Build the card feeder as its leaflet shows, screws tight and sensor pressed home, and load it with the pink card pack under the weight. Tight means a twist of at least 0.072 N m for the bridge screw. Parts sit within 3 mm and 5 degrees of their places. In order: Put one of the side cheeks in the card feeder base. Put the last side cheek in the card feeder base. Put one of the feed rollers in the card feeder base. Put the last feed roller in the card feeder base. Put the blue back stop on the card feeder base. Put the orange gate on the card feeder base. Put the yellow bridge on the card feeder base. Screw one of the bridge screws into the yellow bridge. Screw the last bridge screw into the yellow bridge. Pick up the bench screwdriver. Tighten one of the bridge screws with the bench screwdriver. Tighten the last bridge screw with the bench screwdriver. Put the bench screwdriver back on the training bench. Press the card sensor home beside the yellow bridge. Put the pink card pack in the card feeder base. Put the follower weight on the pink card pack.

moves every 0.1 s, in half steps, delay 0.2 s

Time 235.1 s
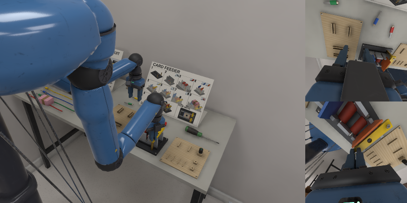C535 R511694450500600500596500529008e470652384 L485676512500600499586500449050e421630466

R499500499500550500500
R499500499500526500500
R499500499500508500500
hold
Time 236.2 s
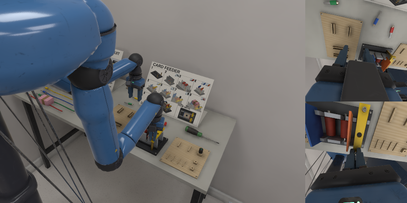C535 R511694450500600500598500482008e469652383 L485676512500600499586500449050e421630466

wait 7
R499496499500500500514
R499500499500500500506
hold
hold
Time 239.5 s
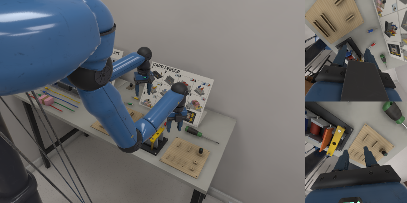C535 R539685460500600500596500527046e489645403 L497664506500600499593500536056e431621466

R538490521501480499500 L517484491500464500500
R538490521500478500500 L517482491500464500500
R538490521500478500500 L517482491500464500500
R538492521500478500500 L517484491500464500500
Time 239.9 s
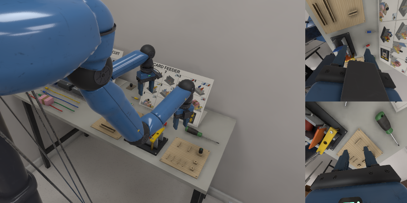C535 R548683464500600500591500542046e495641408 L501660504500600499580500560056e434618466

R538492521501478499500 L517484491500466500500
R539490522501480499500 L515482492500466500500
R539490522500480500500 L515482492501464499500
R538490521500478500500 L517482491501464499500
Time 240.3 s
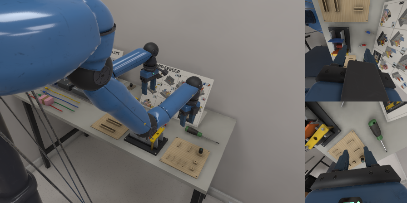C535 R556681469500600500582500557046e502636414 L504657502500600499561501579056e437615465

R538490521500478500500 L517484491500464500500
R539492522501478499500 L517482491500464500500
R538492521501478499500 L517482491500464500500
R538492521500480500500 L517484491500464500500
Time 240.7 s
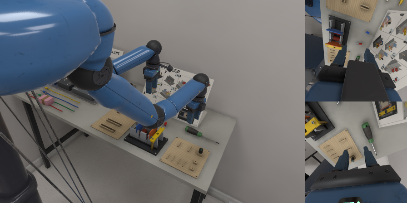C535 R565680474500600500572501569046e509628419 L508653501500600500536500593056e440612465

R538492521500480500500 L515484492500466500500
R536490519501480499500 L515482492500466500500
R532492518501482499500 L514484494500470500500
R528494514500484500500 L513486495500476500500
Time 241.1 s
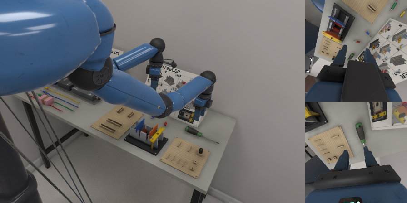C535 R573678478500600500560501580046e516619424 L512649499500600500510500599056e442608465

R519494509500490500500 L507492495500484500500
R510496507500494500500 L504494496500490500500
R503498503
hold
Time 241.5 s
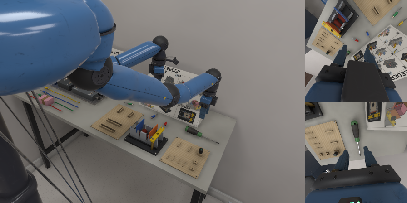C535 R579677481500600500552501586046e521611428 L514647498500600500494500600056e444606464

hold
hold
R500502500 L500504500
R500512500e499518499 L500514500e499516501
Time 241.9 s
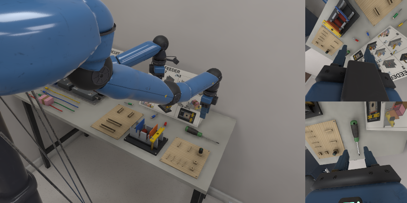C535 R579677481500600500551500586046e521611428 L514647497500600500492500600056e444606464

R500526500e499534499 L500528500e500532500
R499542499e499546499 L500540500e500544500
R501550501e499544499 L500548500e497546500
R500558500e500544500 L500558500e496550499
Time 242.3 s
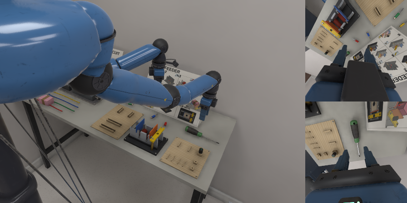C535 R579683481500600500551500586046e521617428 L514653497500600500493500600056e444611464

R500552500e500544500 L500554500e497548500
R500546500e499544499 L500546500e497546500
R500542500e499546499 L500540500e499546499
R499540499e499546499 L499538499e500546500
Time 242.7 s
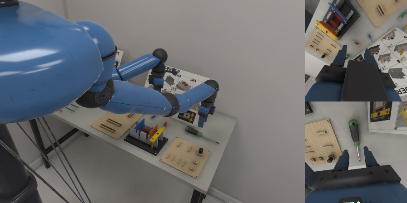C535 R579695482500600500551500586046e521627428 L514665497500600500493500600056e444622464

R500542500e499546499 L499540499e499546499
R500542500e499546499 L500542500e500546500
R500534500e499548499 L500536500e500542500
R500522500e499536499 L500522500e500530500
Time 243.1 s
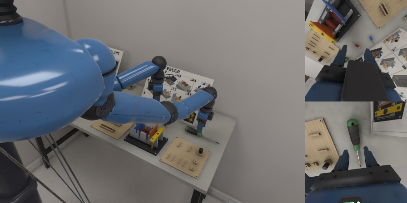C535 R579704481500600500551500586046e521637428 L514674497500600500493500600056e444632464

Re499512499 Le500512500
hold
R497498500
hold
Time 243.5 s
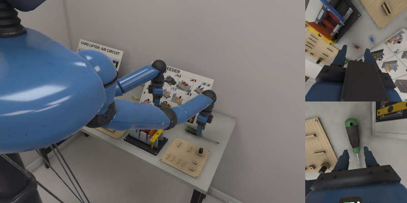C535 R579707482500600500551500586046e521641428 L514677498500600500493500600056e444636464

hold
hold
hold
hold
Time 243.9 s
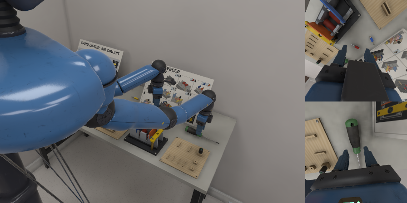C535 R579707482500600500551500586046e521641428 L514677497500600500493500600056e444636464

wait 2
R499502499
R500506500
R500510500
R500514500
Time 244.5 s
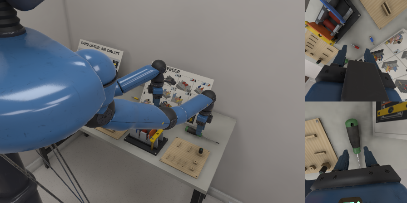C535 R579708482500600500551500586046e521641428 L514677497500600500493500600056e444636464

R499520499
R500522500
R500522500
R500518500
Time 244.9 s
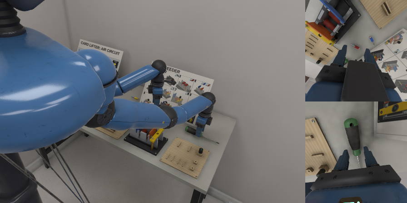C535 R579712482500600500551501586046e521640428 L514677497500600500493500600056e444636464

R500510500
R500506500
hold
hold
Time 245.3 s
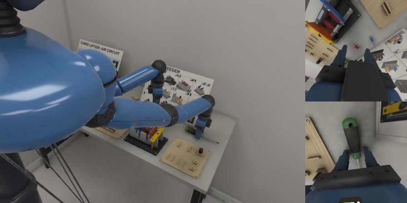C535 R579715482500600500551500586046e522638429 L514677497500600500493500600056e444636464

hold
R500500500500500500460
R500500500500500500460
R500498500500500500460
R499498499500500500461
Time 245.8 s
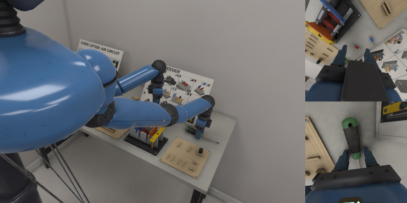C535 R579715482500600500551500586045e522638429 L514677497500600500493500600056e444636464

hold
hold
hold
hold
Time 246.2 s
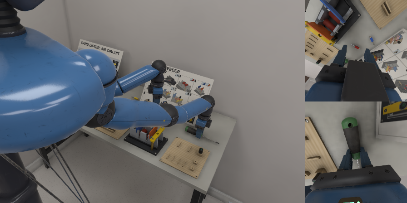C535 R579715482500600500551500586027e522638429 L514677497500600500493500600056e444636464

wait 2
R500496500 L499496499
R500488500e499488499 L499488499e497490500
R500474500e499474499 L500474500e497476500
R500462500e499468499 L500462500e500466500
R499452499e496474496 L499454499e500464500
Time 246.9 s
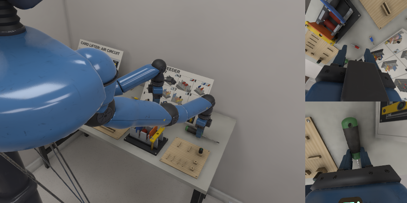C535 R579712482500600500551500586027e522636429 L514674497500600500493500600056e444633464

R499456499e496472496 L499458499e500464500
R499462499e499466499 L500464500e499464499
R500464500e499464499 L500464500e497464500
R500464500e499464499 L500464500e497466500
